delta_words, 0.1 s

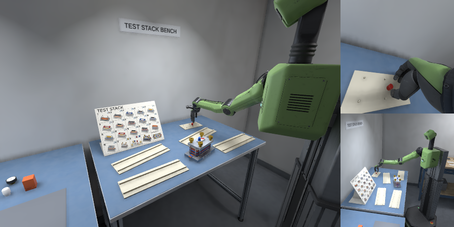R 207 509 1291, 2 100 1, 1 -1 100, 27, tips 15 26 125, 24 68 126, 6 68 126, -10 40 66. Base. Camera 559, 0 32 95, 100 -1 0

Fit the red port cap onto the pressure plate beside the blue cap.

R left 6 down 11 tipnear 1 ccw 1 tipleft 1 open 1t499501500i500500500m500500500r500500500 B500500500
